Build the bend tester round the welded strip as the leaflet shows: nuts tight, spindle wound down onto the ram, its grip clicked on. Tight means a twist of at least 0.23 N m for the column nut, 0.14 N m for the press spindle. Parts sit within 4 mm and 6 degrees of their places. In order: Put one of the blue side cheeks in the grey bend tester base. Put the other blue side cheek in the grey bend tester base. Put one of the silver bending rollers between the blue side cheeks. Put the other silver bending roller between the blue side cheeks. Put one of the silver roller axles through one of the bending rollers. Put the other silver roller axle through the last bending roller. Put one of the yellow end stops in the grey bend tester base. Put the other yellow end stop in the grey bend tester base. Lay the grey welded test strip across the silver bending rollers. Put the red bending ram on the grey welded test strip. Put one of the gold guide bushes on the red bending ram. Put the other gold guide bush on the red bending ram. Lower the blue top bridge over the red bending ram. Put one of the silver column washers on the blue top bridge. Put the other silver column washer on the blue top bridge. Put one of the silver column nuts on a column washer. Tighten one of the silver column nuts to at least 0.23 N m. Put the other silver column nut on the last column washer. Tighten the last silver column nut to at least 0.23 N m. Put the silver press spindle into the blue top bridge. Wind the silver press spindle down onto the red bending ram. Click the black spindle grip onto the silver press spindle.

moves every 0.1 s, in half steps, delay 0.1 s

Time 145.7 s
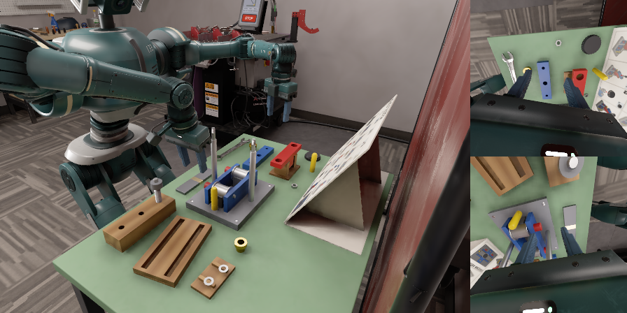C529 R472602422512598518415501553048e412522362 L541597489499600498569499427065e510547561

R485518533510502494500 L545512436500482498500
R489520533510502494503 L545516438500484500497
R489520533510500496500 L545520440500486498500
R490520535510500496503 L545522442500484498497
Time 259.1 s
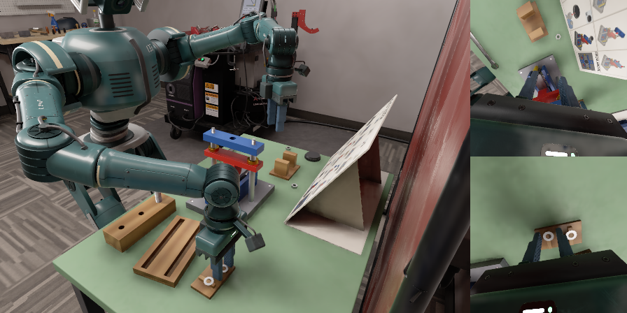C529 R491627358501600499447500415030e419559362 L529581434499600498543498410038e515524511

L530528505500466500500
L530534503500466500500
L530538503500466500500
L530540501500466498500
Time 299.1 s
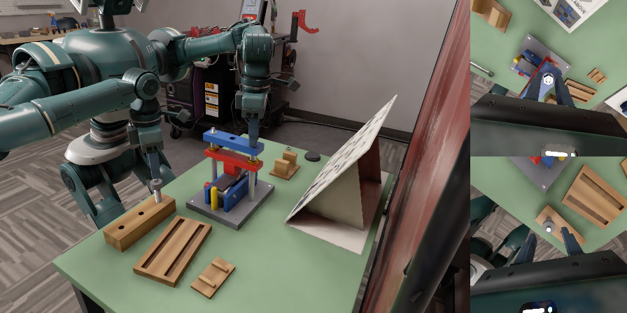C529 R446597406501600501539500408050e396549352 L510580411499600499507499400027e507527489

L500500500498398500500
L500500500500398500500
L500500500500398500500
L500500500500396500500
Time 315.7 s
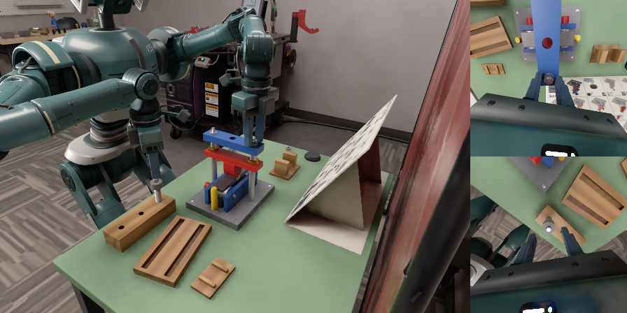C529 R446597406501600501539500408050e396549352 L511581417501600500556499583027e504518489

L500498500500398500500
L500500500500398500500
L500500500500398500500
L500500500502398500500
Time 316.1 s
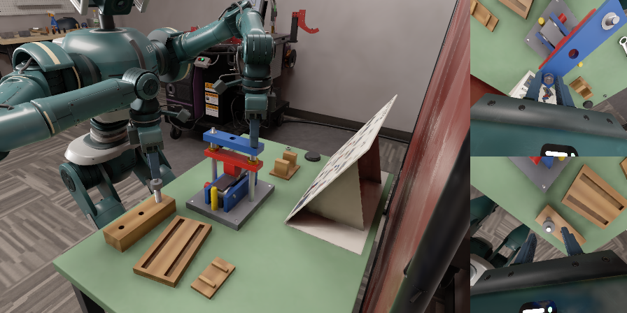C529 R446597406502600501539500408050e396549352 L509581417501600501481499598027e502515488

L500500500502398500500
L500500500500402500500
L500500500500414500500
L500500500500434500500
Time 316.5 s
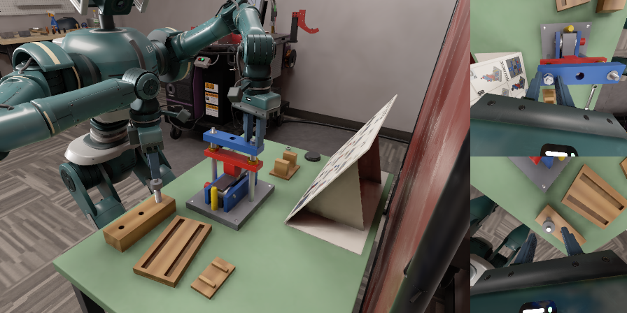C529 R446597406501600501539500408050e396549352 L507581416499600502420498560027e500512487

L500500500500458500500
L500500500500478500500
L500500500500490500500
hold
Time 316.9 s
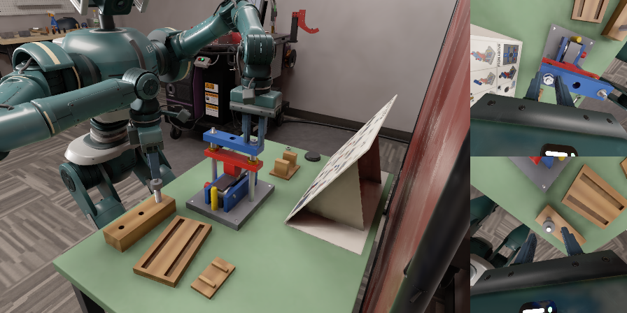C529 R446597406501600501539500408050e396549352 L506581415499600502409498541027e499511487

hold
L500500500500500500473
hold
hold
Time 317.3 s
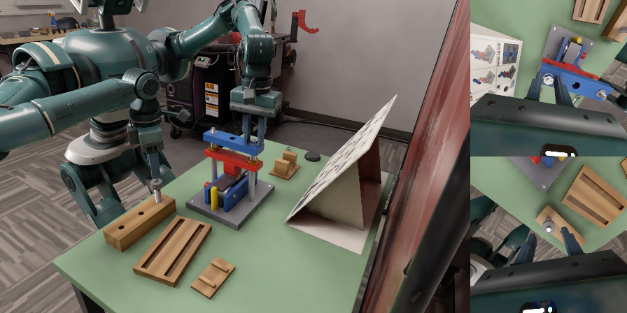C529 R446597406501600501539500408050e396549352 L506581415499600502409498541017e499511487

hold
L500500500500504500500
L500500500500522500500
L500500500500546500500
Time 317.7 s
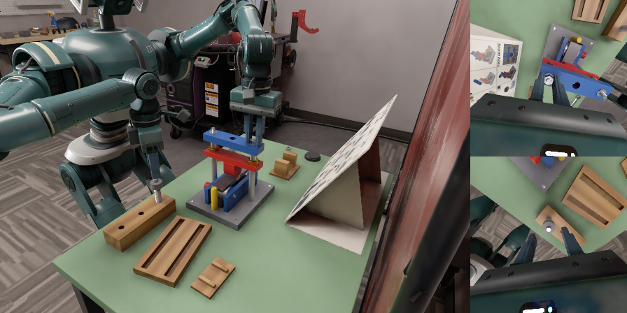C529 R446597406501600501539500408050e396549352 L506581415499600502412498548016e499511487

L500500500500572500500
L500500500500592500500e508510504
L500500500500600500500
L500500500500602500500
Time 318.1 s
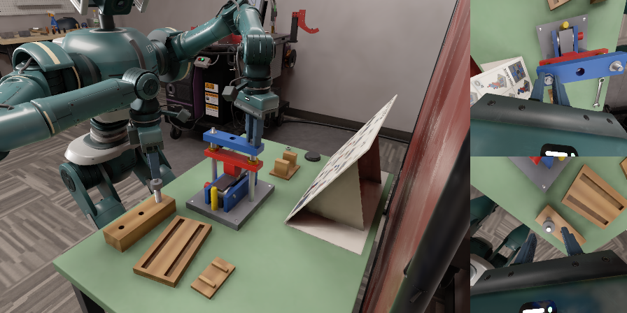C529 R446597406502600501539500408050e396549352 L508581417500600502460498591016e501514488

L500500500500602500500
L500500500500604500500
L500500500500604500500
L500500498500602500500
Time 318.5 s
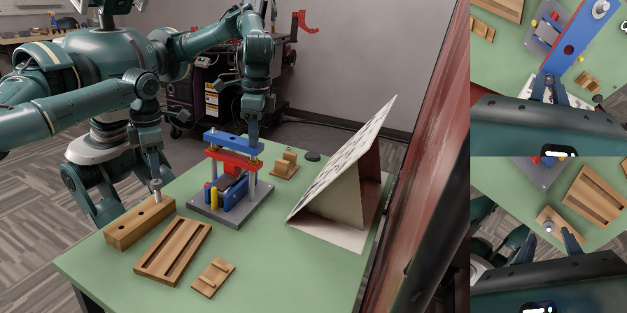C529 R446597406501600501539500408050e396549352 L511581417502600501537498593016e504518488

L500500498500602500500
L500500498500602500500
L500500498500602500500e504508502
L500500498500602500500
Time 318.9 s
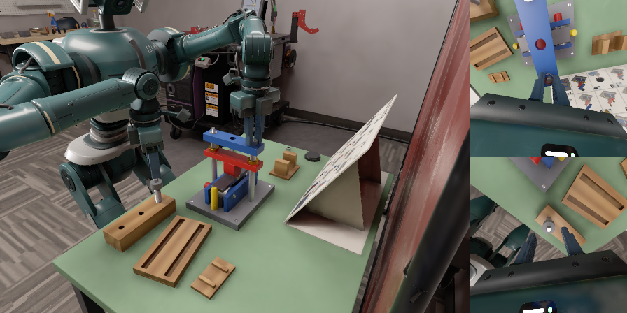C529 R446597406501600501539500408050e396549352 L513581416502600500587498549016e505520489

L500500498500604500500
L500500498500604500500
L500500498500604500500
L500500498500602500500
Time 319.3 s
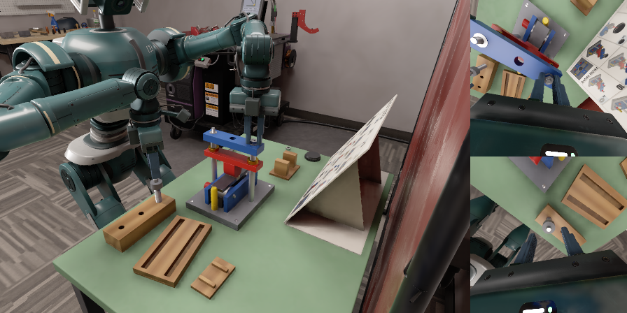C529 R446597406501600501539500408050e396549352 L513581413501600498593498462016e507524489

L500500498500602500500
L500500498500602502500
L500500498500602502500e502506500
L500500498500602500500
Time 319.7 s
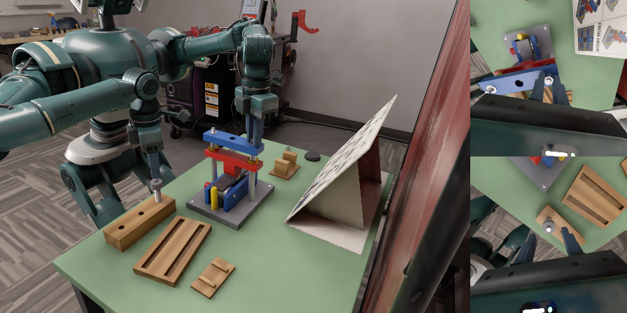C529 R446597406501600501539500408050e396549352 L511581411499600498539499408016e508526489

L500500498500604500500
L500500500500602500500
L500500500500602500500
L500500500500600500500
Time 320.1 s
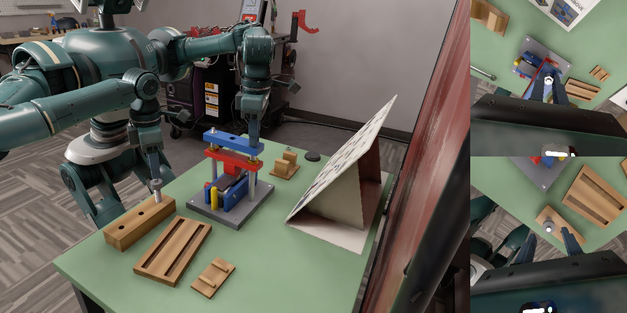C529 R446597406501600501539500408050e396549352 L509581411498600499462499407016e508529489

L498500500500586500500
L498500500500566500500
L498500500500542500500
L498500500500524500500
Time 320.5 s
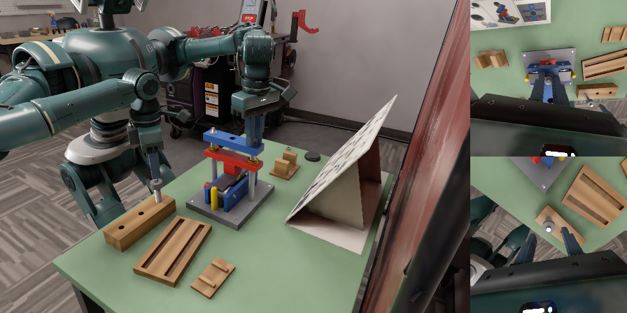C529 R446597406501600501539500408050e396549352 L507581411498600500423499436016e509530489

hold
L500500500500502500500
hold
hold
L498500500500500500515
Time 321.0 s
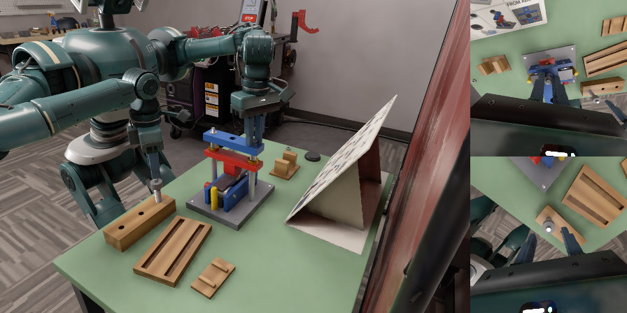C529 R446597406501600501539500408050e396549352 L507581412498600500419499442016e509530489

L498500500500500500511
hold
hold
L502500500500488500500
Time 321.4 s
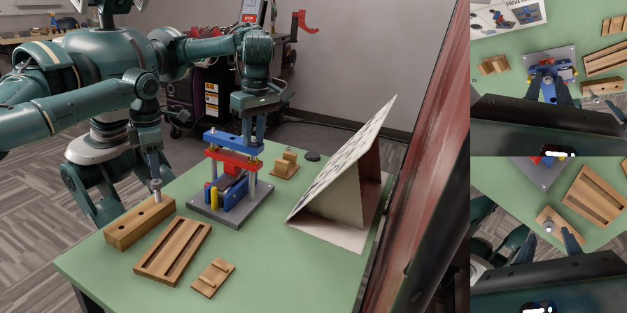C529 R446597406501600501539500408050e396549352 L507581412498600500419499442027e509530489

L502500500500466500500
L500500500500442500500
L500500500500416500500e496486500
L500500500500402500500
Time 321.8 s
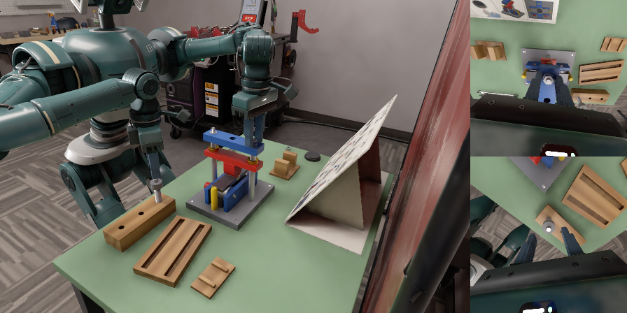C529 R446597406501600501539500408050e396549352 L508581411498600499451499413027e508529489

L500498500500400500500
L500500500500398500500
L500500500500398500500
L500500500500398500500
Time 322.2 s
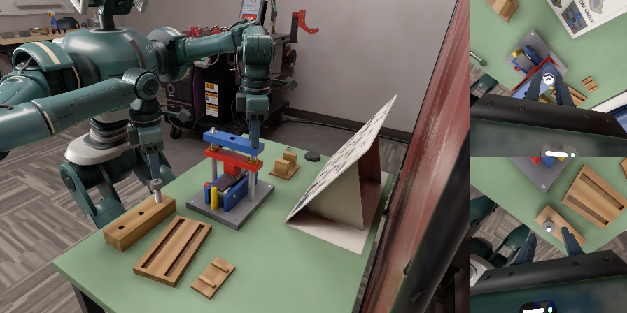C529 R446597406501600501539500408050e396549352 L511581411499600499526499404027e508527489

L500500500500398500500
L500500500500396500500
L500500500500398500500e494482500
L500500500500398500500
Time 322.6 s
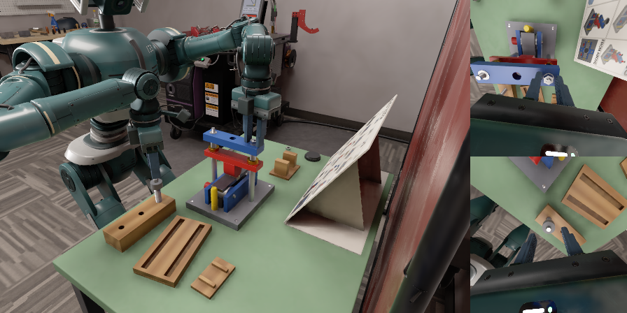C529 R446597406501600501539500408050e396549352 L513581412500600499587499451027e507524489

L500500500500398500500
L500500500500396500500
L500498500500396498500
L500500500500398498500
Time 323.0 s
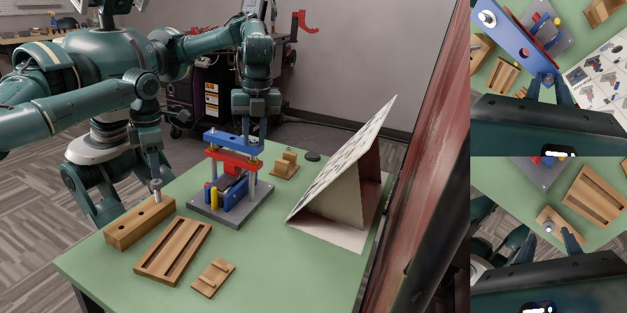C529 R446597406501600501539500408050e396549352 L513581415502600499596498528027e506521489

L498500500500398500500
L500500500500398500500
L502500500500398500500e490480498
L500500500500398500500
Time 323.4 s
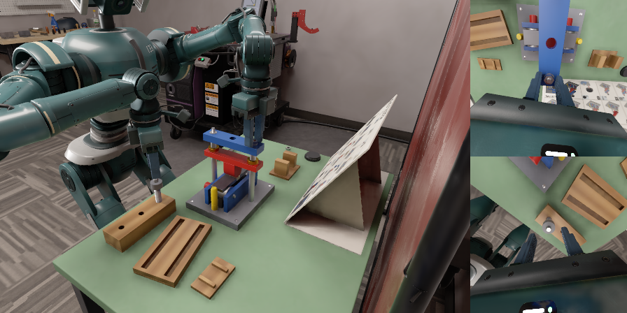C529 R446597406501600501539500408050e396549352 L511581417502600501548498588027e504518488

L500498500500398500500
L500500500500398500500
L500500500500398500500
L500500500500398500500
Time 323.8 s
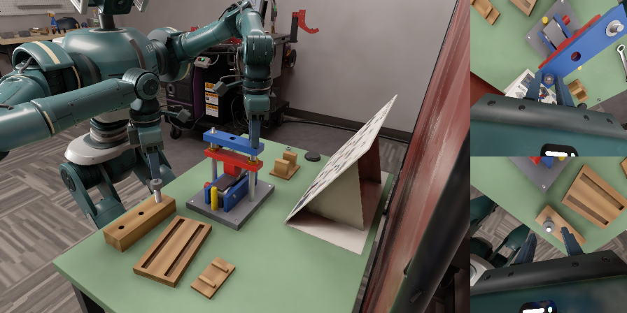C529 R446597406501600501539500408050e396549352 L508581417501600502471498596027e502515488

L500500500500398500500
L500500500500408500500
L498500500500424500500
L500500500500446500500
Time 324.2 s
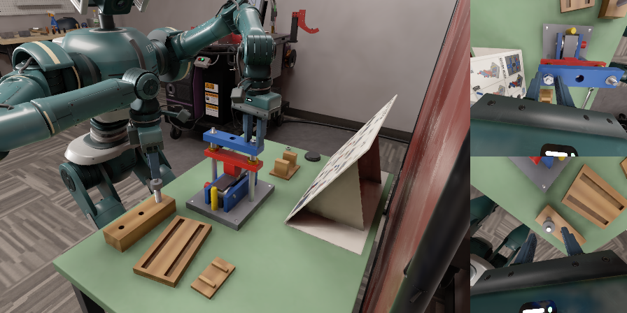C529 R446597406501600501539500408050e396549352 L506581416499600502417499555027e500512487

L500500500500468500500
L500500500500486500500
hold
hold
